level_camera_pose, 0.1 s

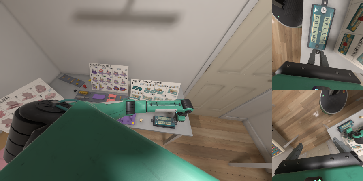R 527 331 36, 0 100 0, -88 0 48, 110. L 317 724 279, 1 100 0, 13 0 99, 16. Base. Head 29 52. Camera 825, 0 78 62, 100 0 0
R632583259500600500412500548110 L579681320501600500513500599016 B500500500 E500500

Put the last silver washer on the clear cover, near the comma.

L579683320501600500513500599000
